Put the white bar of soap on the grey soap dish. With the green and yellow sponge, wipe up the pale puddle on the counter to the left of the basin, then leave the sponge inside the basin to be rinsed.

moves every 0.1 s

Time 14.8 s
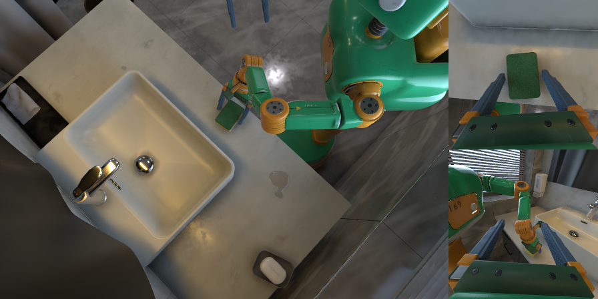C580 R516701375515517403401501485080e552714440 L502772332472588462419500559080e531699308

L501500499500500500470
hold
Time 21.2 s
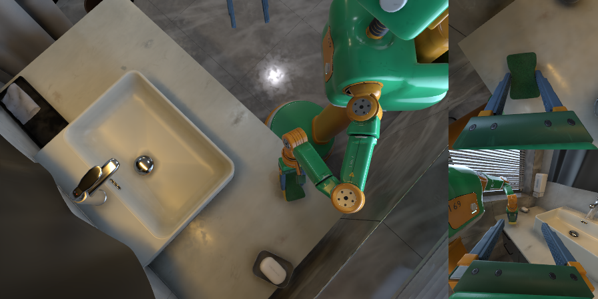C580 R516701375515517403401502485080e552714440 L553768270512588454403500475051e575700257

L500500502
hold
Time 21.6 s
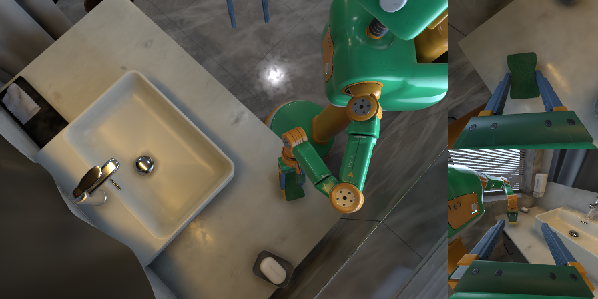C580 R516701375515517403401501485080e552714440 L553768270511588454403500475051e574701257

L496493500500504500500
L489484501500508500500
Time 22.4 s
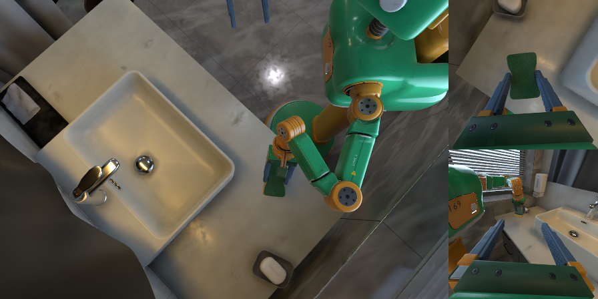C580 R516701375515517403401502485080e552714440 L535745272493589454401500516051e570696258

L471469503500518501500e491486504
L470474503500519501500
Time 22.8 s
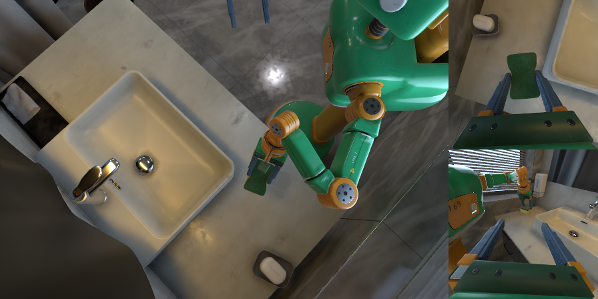C580 R516701375515517403401501485080e552714440 L521734273481588457409501541051e565691259

L461489505500518501500
L460493505500518502500
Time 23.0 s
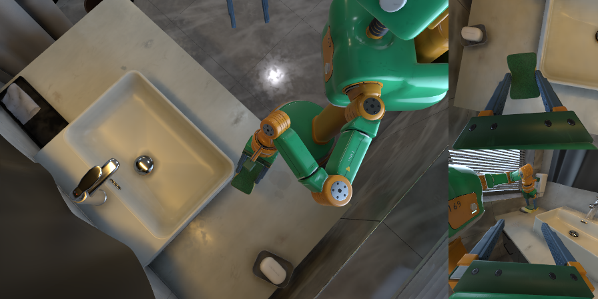C580 R516701375515517403401501485080e552714440 L512733274476589461415501553051e562690261

L459497505500519502500
L458499505500519502500
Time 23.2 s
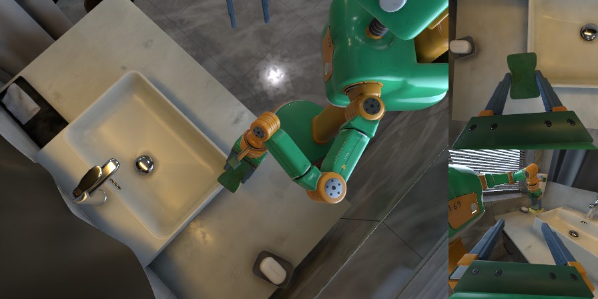C580 R516701375515517403401501485080e552714440 L503732275471589464423501564051e559690262

L458499506500519502500
L458498506500519502500
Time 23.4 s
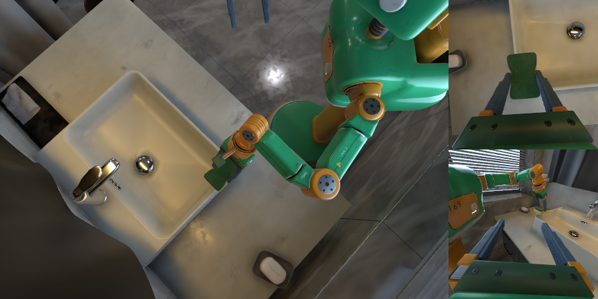C580 R516701375515517403401501485080e552714440 L494732277467589469433501574051e555690265

L457500506500519502500
L456503506500518503500e483498514
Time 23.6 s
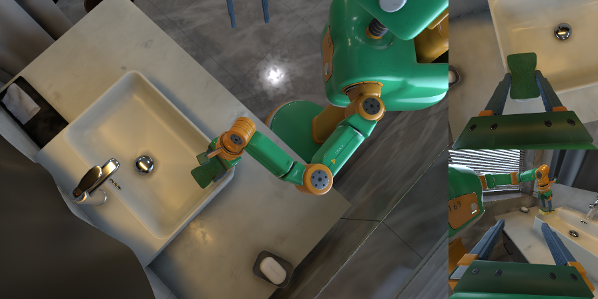C580 R516701375515517403401501485080e552714440 L484733278463589474443501582051e552690267

L457511506499517503500
L460519505499514503500
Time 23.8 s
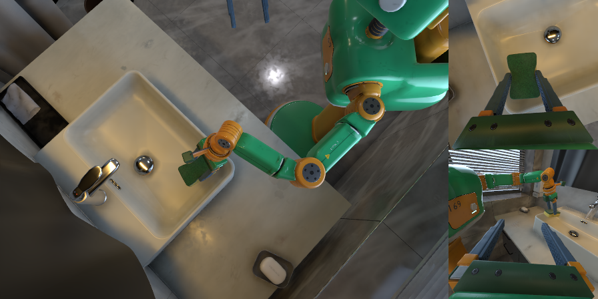C580 R516701375515517403401501485080e552714440 L475736279460589478453501588051e548690271

L467529503500509503500
L475535502500505502500
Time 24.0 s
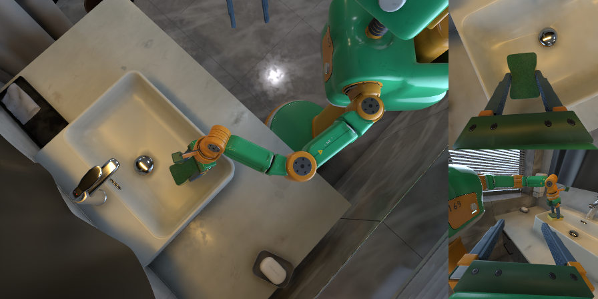C580 R516701375515517403401501485080e552714440 L469743280459589481458500591051e544693275

L481538502
L484537501
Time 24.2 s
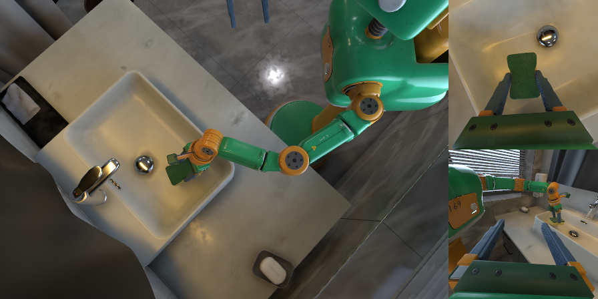C580 R516701375515517403401501485080e552714440 L465752280459589481459500591051e541696279

L489532501
L494527501
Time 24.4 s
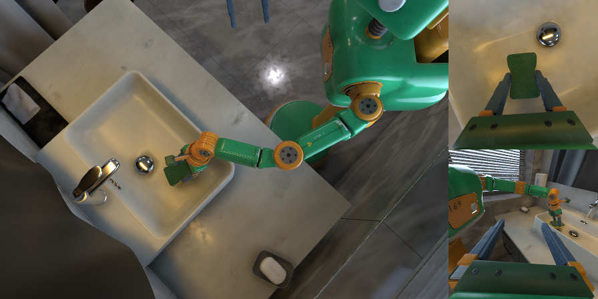C580 R516701375515517403401501485080e552714440 L463758281458589481459500591051e539699283

L498518500499500502500
L501510500
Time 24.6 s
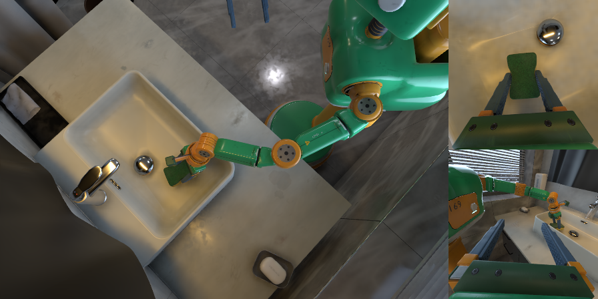C580 R516701375515517403401501485080e552714440 L462762281457588480459500591051e538701284

hold
L502501500
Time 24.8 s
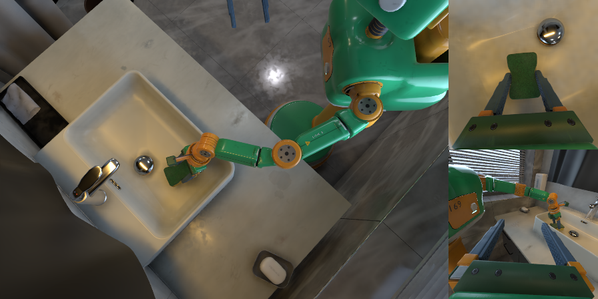C580 R516701375515517403401501485080e552714440 L462762281457588480459500591051e539702284

hold
hold
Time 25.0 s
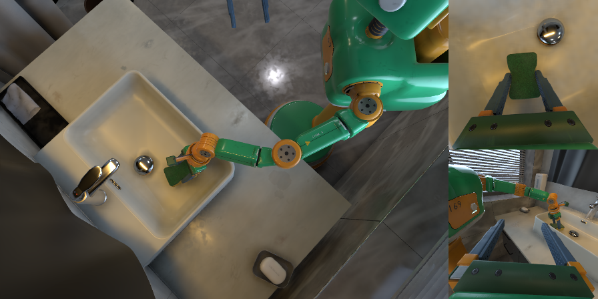C580 R516701375515517403401501485080e552714440 L462762281457588480459500591051e539702284

L502501500500500500529
hold
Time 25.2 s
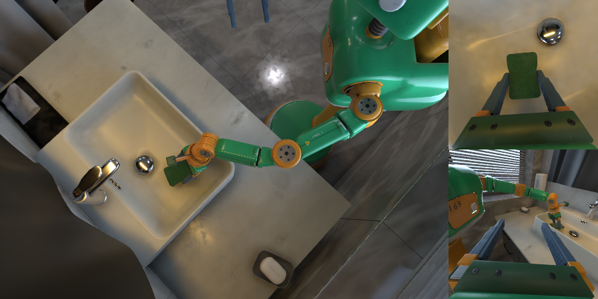C580 R516701375515517403401502485080e552714440 L462763281457588480459501591068e539702284

hold
L501499500
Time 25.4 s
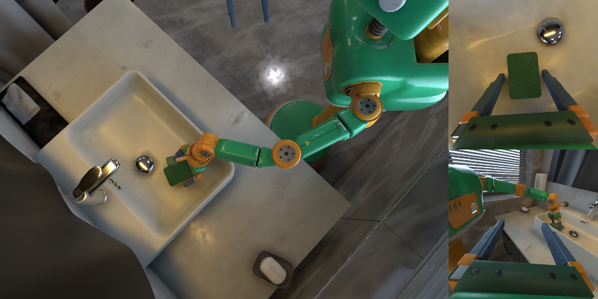C580 R516701375515517403401502485080e552714440 L462763281457588480459501591080e539702284

L502497500
L504489501
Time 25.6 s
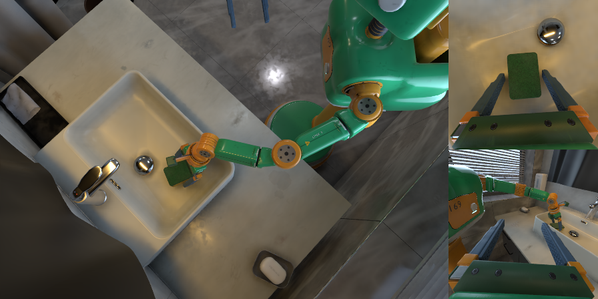C580 R516701375515517403401502485080e552714440 L462762281457588480459500591080e539702284

L507480503
L511470505
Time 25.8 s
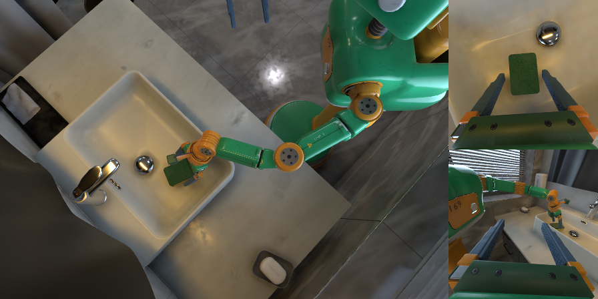C580 R516701375515517403401502485080e552714440 L463757281457588480459500591080e540700282

L515462506
L519457508501500499500
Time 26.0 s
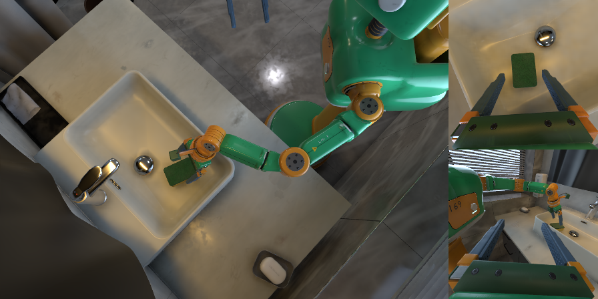C580 R516701375515517403401502485080e552714440 L467748283456588480459500591080e542697278

L520456509
L519460508
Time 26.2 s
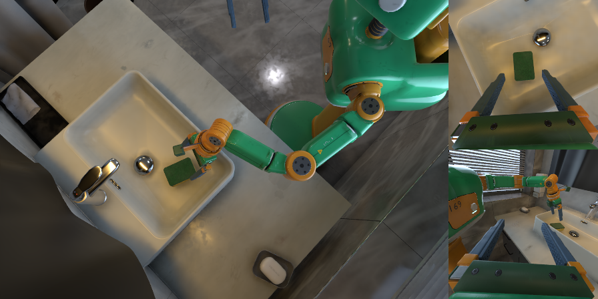C580 R516701375515517403401502485080e552714440 L471738284456588481459500591080e543693275

L517466508500501499500
L512477505
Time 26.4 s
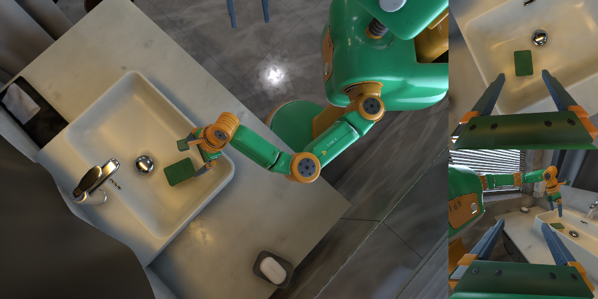C580 R516701375515517403401501485080e552714440 L474731286456588481459500591080e545690274

L508486503
hold
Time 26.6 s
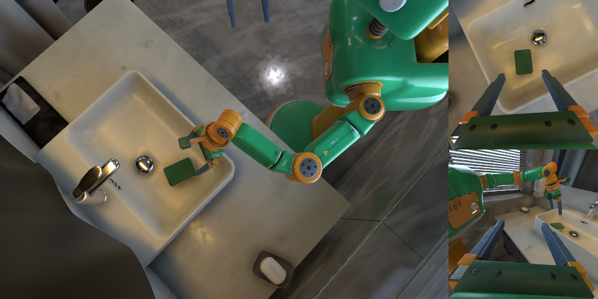C580 R516701375515517403401502485080e552714440 L475729286457588481459500591080e545688274

L502498500
hold
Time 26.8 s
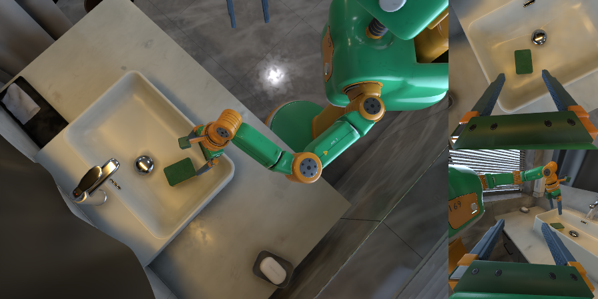C580 R516701375515517403401502485080e552714440 L475729286457588481459500591080e545688274

hold
hold
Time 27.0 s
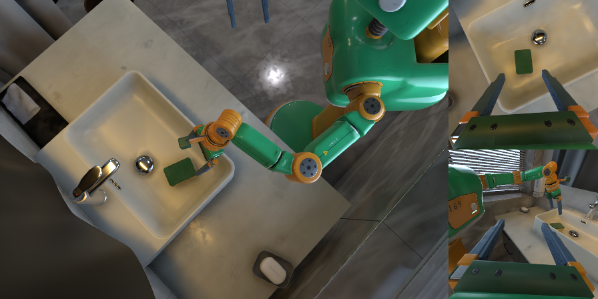C580 R516701375515517403401501485080e552714440 L475729286457588481459500591080e545688274

hold
hold
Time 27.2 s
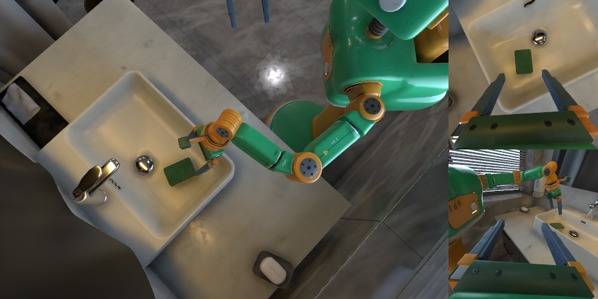C580 R516701375515517403401501485080e552714440 L475729286457588481459500591080e545688274

L502500500
hold
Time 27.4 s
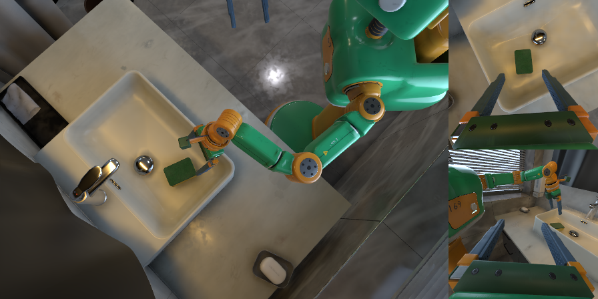C580 R516701375515517403401502485080e552714440 L475729286457588481459500591080e545688274

hold
hold
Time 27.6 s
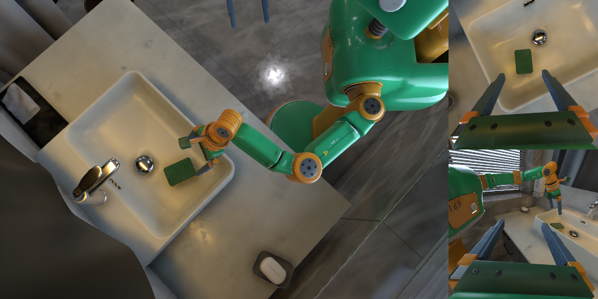C580 R516701375515517403401501485080e552714440 L475729286457588481459500591080e545688274

hold
hold
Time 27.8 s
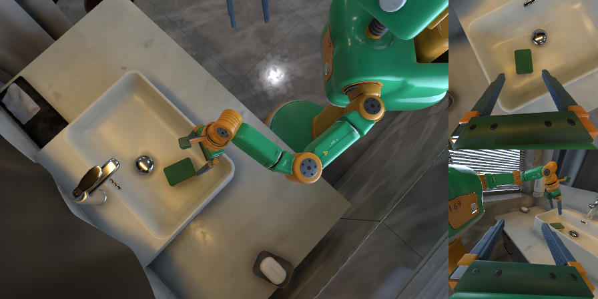C580 R516701375515517403401501485080e552714440 L475729286457588481459500591080e545688274

hold
hold
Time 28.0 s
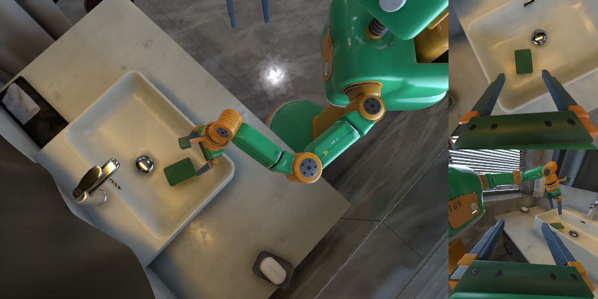C580 R516701375515517403401501485080e552714440 L475729286457588481459500591080e545688274

hold
hold
